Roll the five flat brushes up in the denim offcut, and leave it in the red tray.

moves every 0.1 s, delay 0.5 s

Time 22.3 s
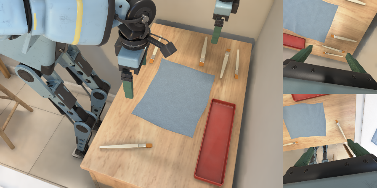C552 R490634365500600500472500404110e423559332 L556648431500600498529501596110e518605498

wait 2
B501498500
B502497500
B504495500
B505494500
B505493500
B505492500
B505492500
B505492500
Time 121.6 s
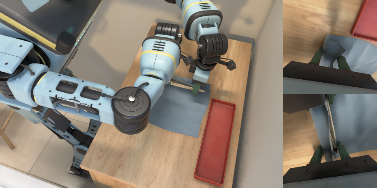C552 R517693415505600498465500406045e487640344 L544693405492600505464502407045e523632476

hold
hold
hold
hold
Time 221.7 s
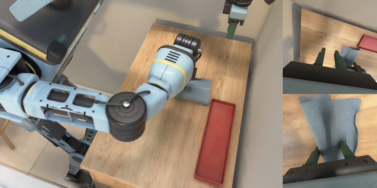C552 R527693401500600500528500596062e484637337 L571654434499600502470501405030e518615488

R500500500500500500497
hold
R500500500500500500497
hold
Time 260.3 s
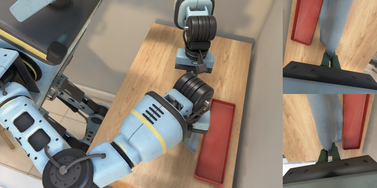C552 R522672342500600500598500478012e460630297 L534672389499599486403502523006e520626473

hold
R500500500500500500500
hold
hold
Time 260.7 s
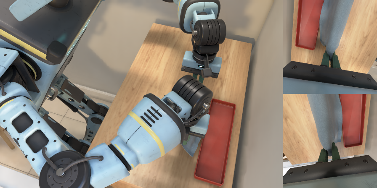C552 R521673340500600500595500469012e459630296 L538673387497599487405501531006e520627469

hold
R500501500 L499501500
R499503500 L499503500
R498505500 L498505499
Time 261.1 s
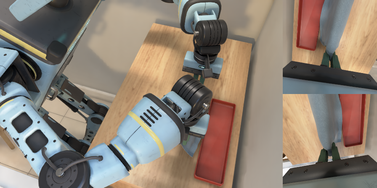C552 R521673340500600500595500469012e459630296 L538673386497599487406502533006e520627468

R498506500 L498506499500499500500
R499507500500499500500 L497507500
R499508500 L498508500
R500509499 L499509499
R502510498 L501510498500499500500
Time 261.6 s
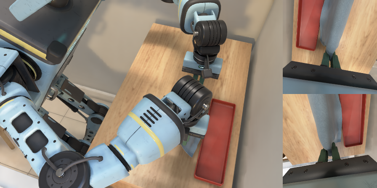C552 R521674340500600500595500469012e459630296 L538673386497599487406502533006e520627468

R504509498 L504509497
R506507498 L506507497
R509504497500499500500 L507504496
R511501497 L508502496
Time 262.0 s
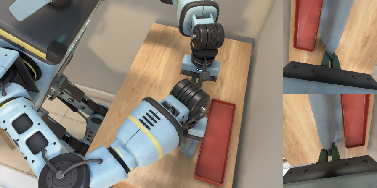C552 R520677340500600500595500469012e458631295 L537676386497599487405502532006e520629468

R511499496 L509500496
R511499496 L510500496
R511499496 L511500496
R510499497 L510501496
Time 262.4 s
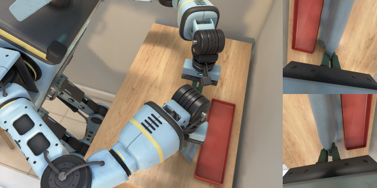C552 R522681339500600500595500469012e459633295 L539680385497599487405502531006e520631467

R506499498 L506501498
hold
hold
hold
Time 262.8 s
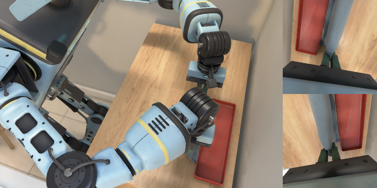C552 R527681337500600500596500470012e461633297 L543681384497599487405502531006e519631464

hold
R505500498 L506498498
R509499495 L512497497
R511500495 L513498497
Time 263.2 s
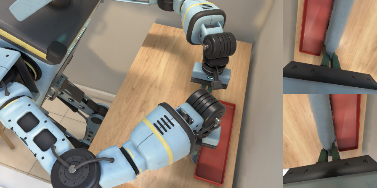C552 R529681336500600500595500470012e462633299 L545681383497599487405502531006e519631462

R511501495 L512500497
R511502496e504497505 L511501497
R510503496 L511502497
R510502495 L511503496
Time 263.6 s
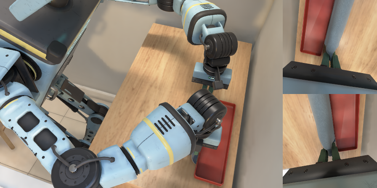C552 R531680336500600500595500470012e463633299 L547681382497599487405502531006e519631461

R509503495 L512503496
R510504495 L511504497
R511505496 L510505498
R510505496 L510504498
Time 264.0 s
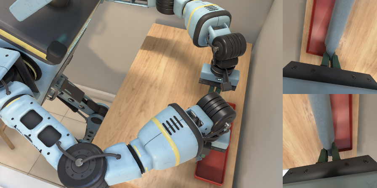C552 R536681334500600500595500470012e465633302 L552681381497599487405501531006e518631457

R508505497 L510503498
R507504497 L508503498
R507503497 L506503498
R505502498 L505503499
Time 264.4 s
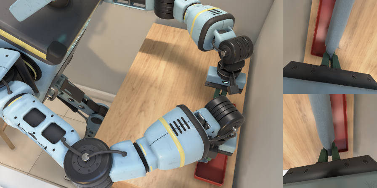C552 R540683332500600500595500470012e468633304 L557682379497599487405501531006e516632451

R503501498 L504502498
R502501499
hold
hold
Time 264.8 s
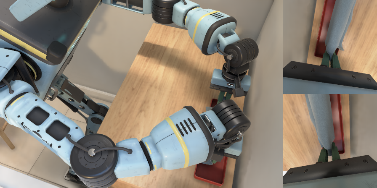C552 R544684331500600500595500470012e470634307 L560684378497599487405501531006e514632446

hold
hold
hold
hold
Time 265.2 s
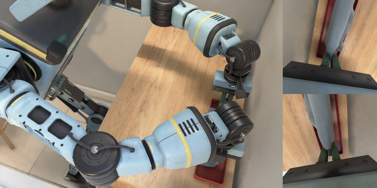C552 R545685331500600500595500470012e471634309 L562685378497599487405502531006e512633443

hold
hold
hold
hold
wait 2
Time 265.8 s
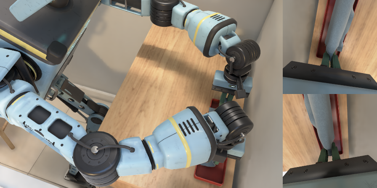C552 R545685331500600500595500470012e471634309 L562685378498599487405502531006e512633443

hold
hold
hold
hold
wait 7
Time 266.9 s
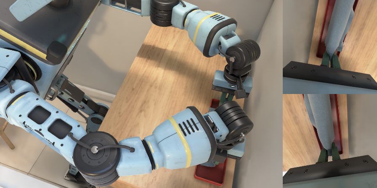C552 R545685331500600500595500470012e471634309 L562685378498599487405502531006e512633443

hold
hold
hold
hold
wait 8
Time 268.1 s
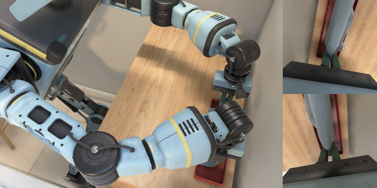C552 R545685331500600500595500470012e471634309 L562685378498599487405502531006e512633443

hold
hold
hold
hold
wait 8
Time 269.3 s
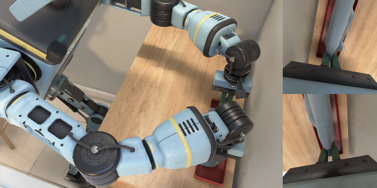C552 R545685331500600500595500470012e471634309 L562685378498599487405502531006e512633443

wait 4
R500500501500500499500 L501501499499501499500
R501500501 L501502498
R502500501500500498500 L501503498499500499500
R503500500499500498500 L501502498499500498500
R503501500499500497500 L502502498499500497500
R504502500499500497500 L502502499499500497500
R504503500499500497500 L502503499499500497500
R503504501499500496500 L503504499499500497500
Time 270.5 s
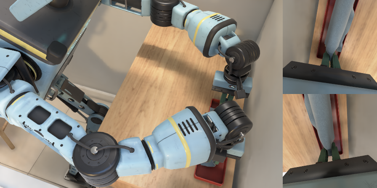C552 R545685331501600499595499470012e471634309 L562685377498599486405503532006e512633443

R502504501499500496500 L502505499499500497500
R502505501500500497500 L501505499499500497500
R501505501500500498500 L500506500499500498500
R501505501500500498500 L499506499499501498500
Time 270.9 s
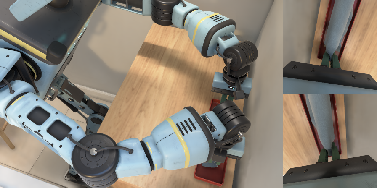C552 R547686331505600498595495470012e470635308 L563686377503599485405507531006e513633445

R500504501 L499505499
R500504501500500499500 L499503499499500499500
R500503501 L499502499
R500502501
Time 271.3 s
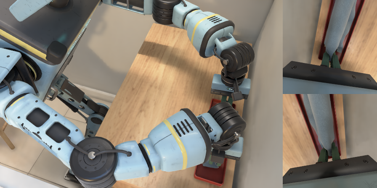C552 R548688331510599497595490470012e469636307 L564688377507598483406512531006e515634448

hold
L500500498
hold
L499500499
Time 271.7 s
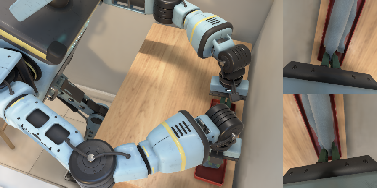C552 R547690331511599496595488470012e469637306 L564690377509598482406514531006e515636450

hold
hold
hold
hold
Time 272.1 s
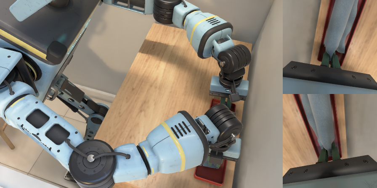C552 R547690331511599496595488470012e469637306 L564690377509598482406514531006e515636450

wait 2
R500500501499500498500 L499500499500500499500
R499501500499499497500 L499500499499499498500
R498501500498499496500 L499500499499499495500
R499500500498500494500e493497491 L499500500498500493500
R499500500498500493500 L499500500497500493500e505497516
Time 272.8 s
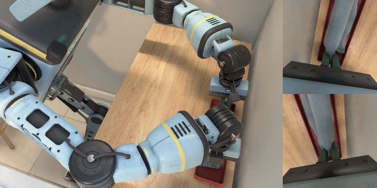C552 R547690331511599496595488470012e469637306 L564690377509598482406514531006e515636450

R499500501498500493500 L498501500497500493500
R499500500498500494500 L499500500498500495500
R498502500499500497500 L498502501499500498500
hold
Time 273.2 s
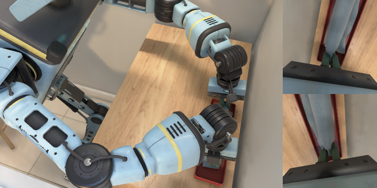C552 R547691330517598494594482471012e467638304 L564691377514597481407520530006e516636452

L500500500500500499500
R500500500
hold
R500500500500500500520 L500500500500500500522
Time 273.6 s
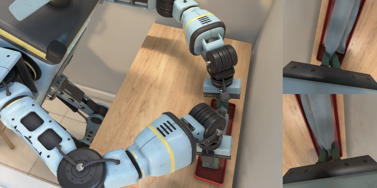C552 R546691330526596491592473472012e464637300 L563691377522595478409528529006e518635459

hold
hold
hold
hold
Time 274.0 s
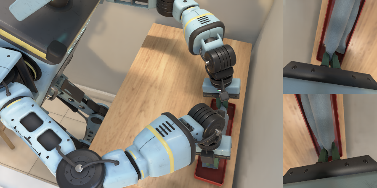C552 R546691330526596491592472472012e463637300 L563691377524595478409530529006e518635459

hold
hold
R499498499 L500499502
R498496499 L500496503
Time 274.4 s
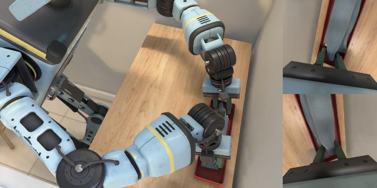C552 R546691330526596491592472472032e463637300 L563691377524595478409530529028e518635459

R497493498 L500492504
R496490497 L499489504
R496484497 L498485505
R496480497 L498481506
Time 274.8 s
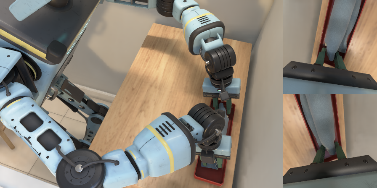C552 R546691330526596491592472472032e463637300 L563691377524595478409530529028e518635459

R495478497 L497477506
R494478498 L496476505
R495479499 L497479503
R496482498 L497484502
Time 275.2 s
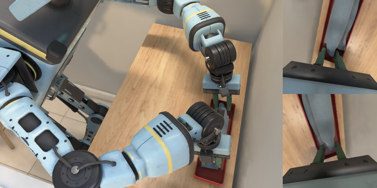C552 R545687329526596491592472472032e462636299 L562687379524595478409530529028e519633461

R497487498 L498488502
R498491498 L499492502
R499496499 L499496501
R500499500
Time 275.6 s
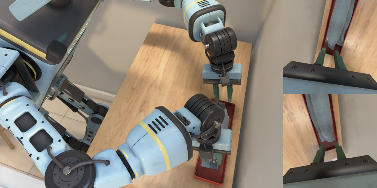C552 R543677328526596491592472472032e460632297 L561677381524595478409530529028e519628465

hold
hold
R497498502500500500505 L497497502500500500505
R492495504500500500516 L494494505500500500517
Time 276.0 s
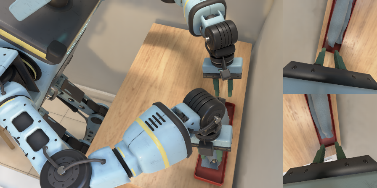C552 R541672328526596491592472472032e459629296 L560673382524595478409530529028e519625466

R487492506 L490492508
R483491508500500500516 L487491510500500500516
R479490509 L484490513
R476490510500500500517 L481489516500500501518
R475489511e490492493 L479488517
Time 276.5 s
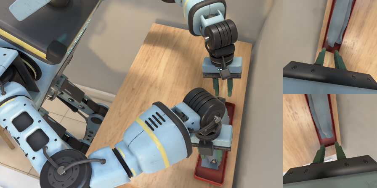C552 R541672328526596491592472471033e459629296 L559672382524595478409530529030e519625466

R475489512500500500517e495494497 L478488517500500500519e499489521
R475488512e492493495 L478488516
R475488512500500500512 L479488514500500500513
R477490510 L482490513
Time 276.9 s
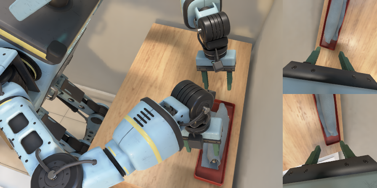C552 R534668331526596491592472472063e456628293 L554668386524594478409530529060e520623473

R480492509500500501505 L485491512501500501506
R485494507 L489493510
R490496505 L493494506
R495498502 L496497503
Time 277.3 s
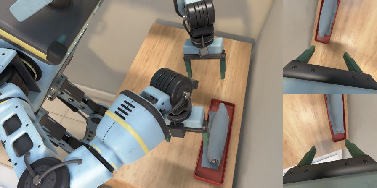C552 R523663336527596491592472472094e452625290 L545663394524594477409530529093e519618482

hold
hold
hold
hold
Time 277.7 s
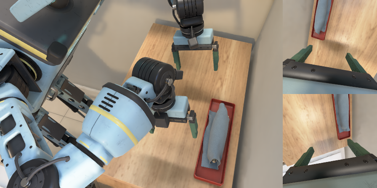C552 R514659340526596490592472472110e449623289 L538659399524595478409529529110e519616487

hold
hold
hold
hold
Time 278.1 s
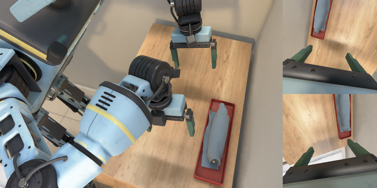C552 R513659340526596490592472472110e449623288 L537658399523595478409529529110e518616488

hold
hold
hold
hold
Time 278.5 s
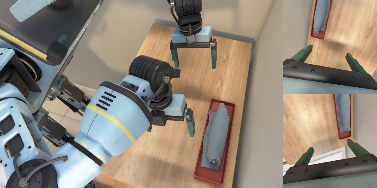C552 R513659340526596490592472472110e449623288 L537658399523595478409529529110e518616488

hold
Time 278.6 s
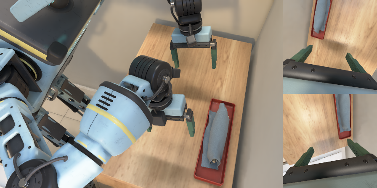C552 R513659340526596490592472472110e449623288 L537658399523595478409529529110e518616488

hold
hold
hold
hold
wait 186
done
